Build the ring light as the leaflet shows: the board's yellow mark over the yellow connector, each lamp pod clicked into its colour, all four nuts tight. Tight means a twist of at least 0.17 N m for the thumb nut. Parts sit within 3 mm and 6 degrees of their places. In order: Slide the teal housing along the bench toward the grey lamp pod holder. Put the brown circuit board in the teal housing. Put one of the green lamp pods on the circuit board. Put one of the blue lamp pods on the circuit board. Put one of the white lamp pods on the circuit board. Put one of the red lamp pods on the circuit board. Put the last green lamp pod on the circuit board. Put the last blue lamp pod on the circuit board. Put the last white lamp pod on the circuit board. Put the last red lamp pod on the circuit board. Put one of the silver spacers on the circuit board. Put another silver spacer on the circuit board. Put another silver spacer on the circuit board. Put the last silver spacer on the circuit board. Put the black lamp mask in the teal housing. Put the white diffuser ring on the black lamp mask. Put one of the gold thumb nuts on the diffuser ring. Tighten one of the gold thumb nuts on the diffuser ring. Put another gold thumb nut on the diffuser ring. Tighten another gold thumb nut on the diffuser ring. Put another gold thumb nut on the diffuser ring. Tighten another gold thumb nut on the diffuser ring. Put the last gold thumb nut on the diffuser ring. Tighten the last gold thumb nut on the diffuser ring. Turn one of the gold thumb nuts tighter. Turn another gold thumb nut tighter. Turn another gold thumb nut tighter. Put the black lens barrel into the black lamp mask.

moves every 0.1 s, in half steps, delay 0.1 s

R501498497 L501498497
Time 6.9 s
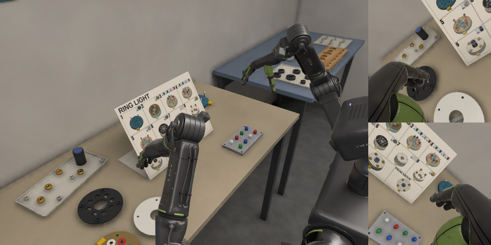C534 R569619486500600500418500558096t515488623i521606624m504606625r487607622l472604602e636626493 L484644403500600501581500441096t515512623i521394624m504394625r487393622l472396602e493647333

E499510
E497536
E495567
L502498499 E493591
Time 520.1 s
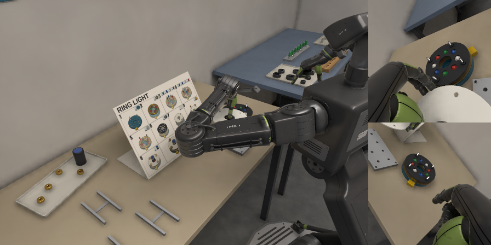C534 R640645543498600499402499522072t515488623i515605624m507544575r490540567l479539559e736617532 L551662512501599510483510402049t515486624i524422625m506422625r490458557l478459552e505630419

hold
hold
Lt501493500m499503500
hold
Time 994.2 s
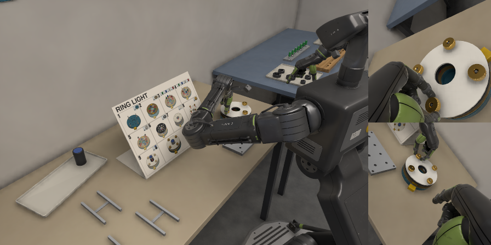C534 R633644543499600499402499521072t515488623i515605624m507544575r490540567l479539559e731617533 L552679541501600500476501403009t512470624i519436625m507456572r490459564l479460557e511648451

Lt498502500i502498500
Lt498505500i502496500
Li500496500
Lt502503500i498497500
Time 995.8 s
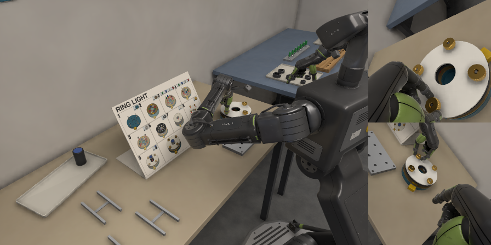C534 R633644543499600499402499521072t515488623i515605624m507544575r490540567l479539559e731617533 L552678541501600501476501403009t515470624i515435625m507456572r490459564l479460557e511648451

hold
Lt498492498
hold
Lt499501500i500500499
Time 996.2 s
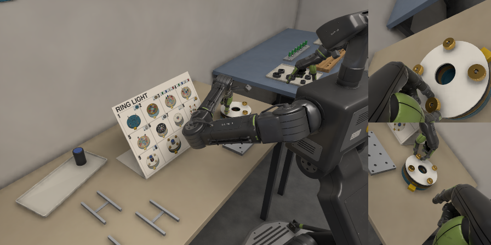C534 R633644543499600499402499521072t515488623i515605624m507544575r490540567l479539559e731617533 L552678541501600500476501403009t514469624i516435626m507456572r490459564l479460557e511648451

Lt500505500i501496500
Lt500505500
Li500497500
Lt501502500i498498500
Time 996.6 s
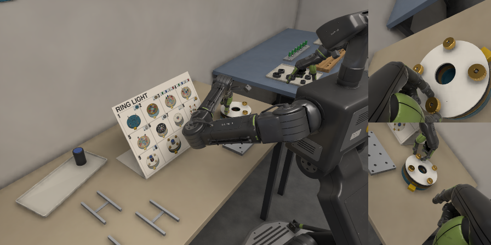C534 R633644543499600499402499521072t515488623i515605624m507544575r490540567l479539559e731617533 L552679541501600500476501403014t514473624i517432625m507456572r490459564l479460557e511648451

Lt502501500
Lt503500500i498500500
Lt502497500i499503500
Lt501493499i500508499
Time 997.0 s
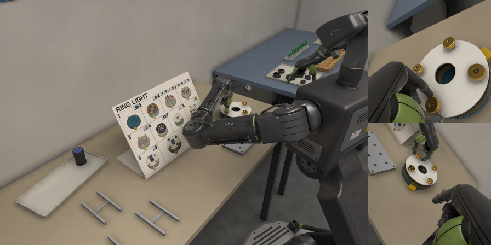C534 R633644543499600499402499521072t515488623i515605624m507544575r490540567l479539559e731617533 L552679541501600500476501403017t516475624i515431625m507456572r490459564l479460557e511648451

Lt500489498i501512498
Lt498490498i502511498
hold
hold
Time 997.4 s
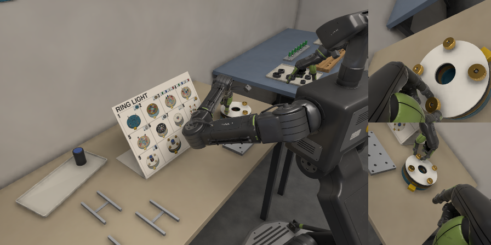C534 R633644543499600499402499521072t515488623i515605624m507544575r490540567l479539559e731617533 L552679541501600500476501403009t516470624i515435625m507456572r490459564l479460557e511648451

hold
hold
Lt499492498
hold
hold
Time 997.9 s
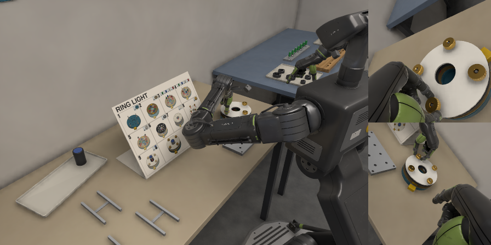C534 R633644543499600499402499521072t515488623i515605624m507544575r490540567l479539559e731617533 L552679541501600500476501403009t515470624i516435626m507456572r490459564l479460557e511648451

hold
Lt501492498
Lt500496499i500504499
Lt500503500i500498500
Lt500505500i500495500
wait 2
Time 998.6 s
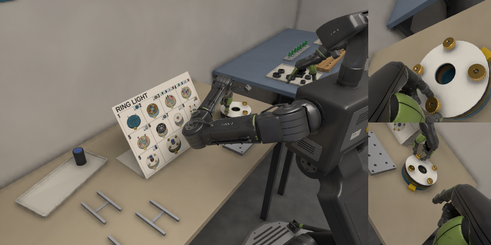C534 R633644543499600499402499521072t515488623i515605624m507544575r490540567l479539559e731617533 L552679541501600500476501403014t515473624i516432626m507456572r490459564l479460557e511648451

hold
hold
hold
Lm500500502r500500501l500501501
Li500501500r500500502
Ll500500502
Lm500500501l500500501
Lr500501501
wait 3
L499492497
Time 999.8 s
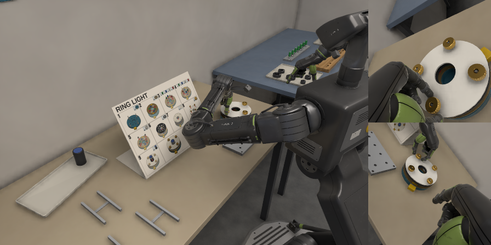C534 R633644543499600499402499521072t515488623i515605624m507544575r490540567l479539559e731617533 L552679541501600500476501403016t515475624i516431626m507456574r490460566l478461559e511648451

L499484497
L501478498
L501478498500496500500
L501484498500488500500
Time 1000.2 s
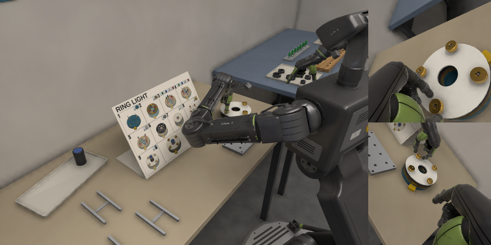C534 R633644543499600499402499521072t515488623i515605624m507544575r490540567l479539559e731617533 L552675541501600501477501403016t515475624i516431626m507456574r490460566l478461559e511647452

L499492497500482500500
L499496497500476500500
L499496497500470500500e502496508
L499494497500466500500
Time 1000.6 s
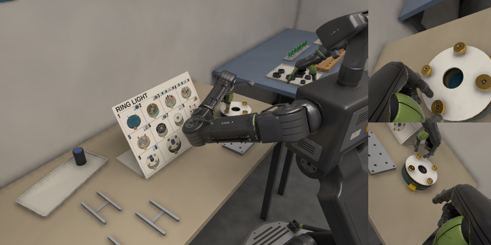C534 R633644543499600499402499521072t515488623i515605624m507544575r490540567l479539559e731617533 L552674541501600500492501400016t515475624i516431626m507456574r490460566l478461559e511646453

L499494497500466500500
L499496497500468500500
L499496497499468502500
L499496497499466502500
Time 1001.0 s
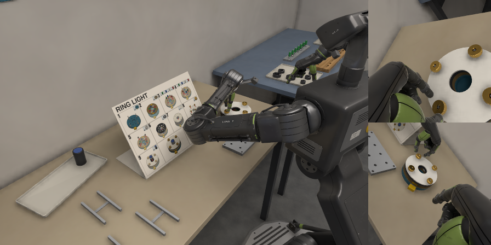C534 R633644543499600499402499521072t515488623i515605624m507544575r490540567l479539559e731617533 L551673541501600501518501402016t515475624i516431626m507456574r490460566l478461559e512646456

L501496498500468500500
L499498497500472500500
L499498497500476500500
L499496497500484500500
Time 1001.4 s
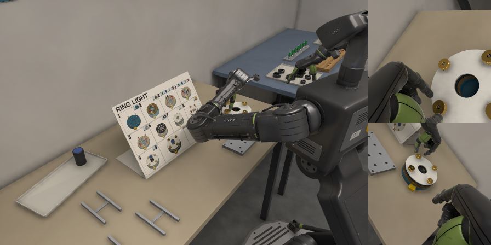C534 R633644543499600499402499521072t515488623i515605624m507544575r490540567l479539559e731617533 L551673541501600500540500408016t516475624i516431626m507456574r490460566l478461559e515647460

L499498497500492500500
L499498497499496502500
hold
hold
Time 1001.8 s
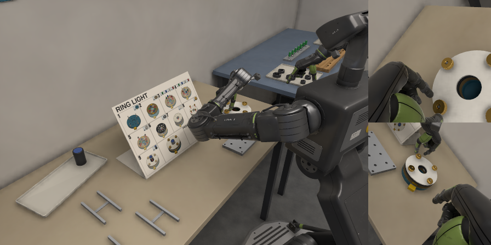C534 R633644543499600499402499521072t515488623i515605624m507544575r490540567l479539559e731617533 L552673541500600500546500411016t516475624i516431626m507456574r490460566l478461559e516647462

hold
Lt499502500i500498500m500500501
Lt499509502i501492501m499500509
Lt499521502i503477502m498489533
Lt500527501i504475501m497463547
Lt501526498i505476498m500446538
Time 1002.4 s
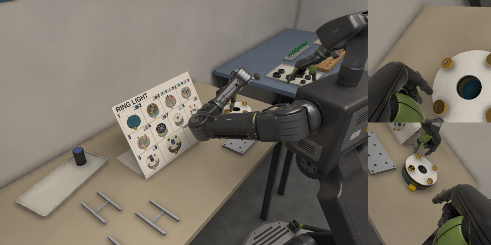C534 R633644543499600499402499521072t515488623i515605624m507544575r490540567l479539559e731617533 L551673541500600500546500411031t514484626i517421627m506456587r490460566l478461559e516647462

Lt501517497i506486497m502451517
Lt500509498i504491498
Lt500504499m501487500
hold
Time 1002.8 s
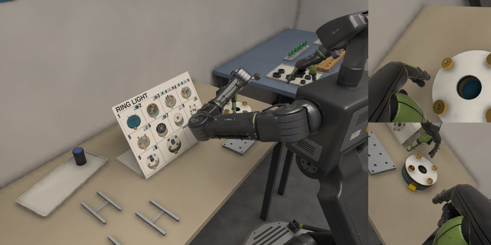C534 R633644543499600499402499521072t515488623i515605624m507544575r490540567l479539559e731617533 L551673541500600500546500411096t515510624i523396625m506399626r490460566l478461559e516647462

Lt500488501i500512501m500511500
Lt500489501m500511499
Lt500486500i500510499m500510499
Lt500489500i500508499m500512500
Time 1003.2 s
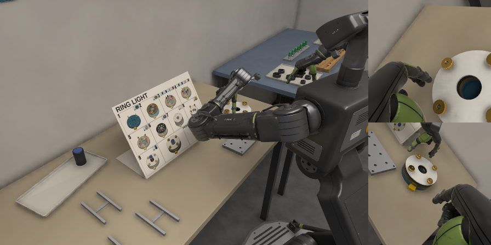C534 R633644543499600499402499521072t515488623i515605624m507544575r490540567l479539559e731617533 L551673541500600500546500411083t515502625i523406626m506404626r490460566l478461559e516647462

Lt500487500i500511500m500512500
Lt500486500i500513500m500512500
Lt500488500i500512500m500512500
Lt500497500i500501500m500502500
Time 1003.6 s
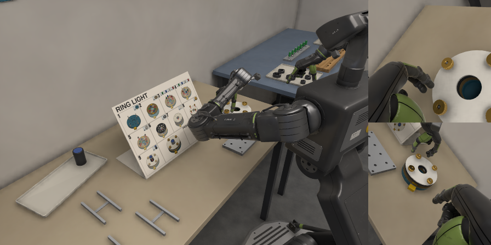C534 R633644543499600499402499521072t515488623i515605624m507544575r490540567l479539559e731617533 L551673541500600500546500411055t515487624i523418625m506417625r490460566l478461559e516647462

Lt501484497i500507499m500508498r500499498l501500499
Lt500498500i500504500m500504500r500499500l500500501
Lt500496500m500504500l500500501
Lt501484496i499510498m500510498r500500498l500500498
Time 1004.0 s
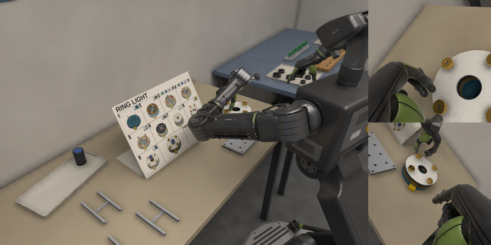C534 R633644543499600499402499521072t515488623i515605624m507544575r490540567l479539559e731617533 L551673541500600500546500411033t516475623i523427625m506426624r490459565l479461559e516647462

Lt500503500i501500500m500500501r500501500l501500500
Li501497501m500498501
Lt499512502l500500501
Li500498500
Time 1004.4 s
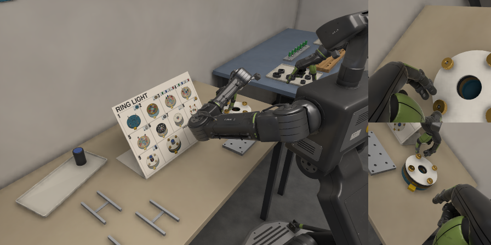C534 R633644543499600499402499521072t515488623i515605624m507544575r490540567l479539559e731617533 L551673541500600500546500411031t516475623i524429625m506428625r490460566l479461559e516647462

hold
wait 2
L499502497
L498506499
L498510499
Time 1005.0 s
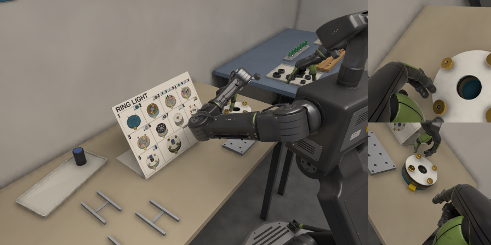C534 R633644543499600499402499521072t515488623i515605624m507544575r490540567l479539559e731617533 L552673542500600500546500411038t515480624i524427625m506427625r490460566l479461559e516647462

L499510497
L499512497
L498512499503500499500
L498510499
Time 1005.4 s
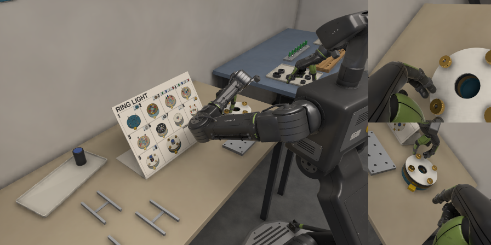C534 R633644543499600499402499521072t515488623i515605624m507544575r490540567l479539559e731617533 L551676542500600500546500411038t515480624i524427625m506427625r490460566l479461559e516649461

L498508499
hold
L499500497
hold
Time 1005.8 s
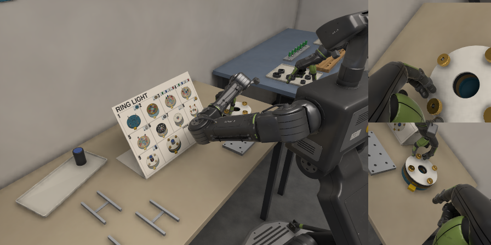C534 R633644543499600499402499521072t515488623i515605624m507544575r490540567l479539559e731617533 L551678542500600501546501411038t515480624i524427625m506427625r490460566l479461559e516650460

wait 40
L502500497
hold
hold
hold
Lt500495500i500504500m500505500
hold
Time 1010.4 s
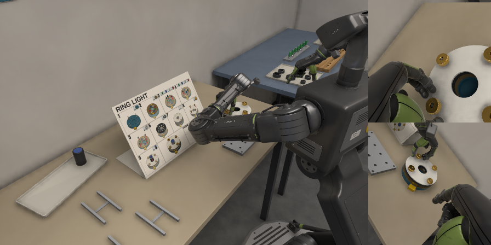C534 R633644543499600499402499521072t515488623i515605624m507544575r490540567l479539559e731617533 L552678542500600501546501411038t515480624i524427625m506427625r490460566l479461559e516650460

Lt500495500i500504500m500505500
Lt500496500i500504500m500505500
Lt500497500i500504500m500505500
Lt500497500i500504500m500505500
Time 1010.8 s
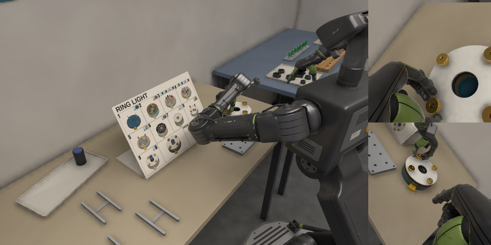C534 R633644543499600499402499521072t515488623i515605624m507544575r490540567l479539559e731617533 L552678542500600501546501411027t515474624i524432625m506433625r490460566l479461559e516650460

Lt500497500i500504500m500505500
Lt500496500i500504500m500501500
Lt500501500i500505500
Li500505500
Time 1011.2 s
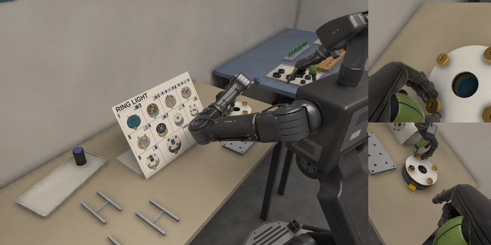C534 R633644543499600499402499521072t515488623i515605624m507544575r490540567l479539559e731617533 L551678542500600501546501411020t515472624i524437625m506437626r490460566l479461559e516650460

Lt500496499i499501500m500503499
Lt501485496i498505498m500508497r500499498l500500499
Lt502478493i498509496m500511495r500500497l501500497
Lr500500497
L499498497i499509497m499511496r500500497l501499497
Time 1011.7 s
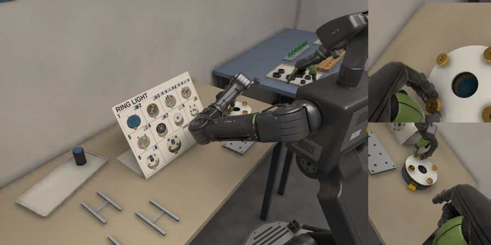C534 R633644543499600499402499521072t515488623i515605624m507544575r490540567l479539559e731617533 L552678542500600501546501411017t516470624i523439625m507437625r490460564l479461558e516650460

Lt500481494r500500497
Lr500500497l500500498
L499498497500502500500r500500497l500500498
L499498497500506500500
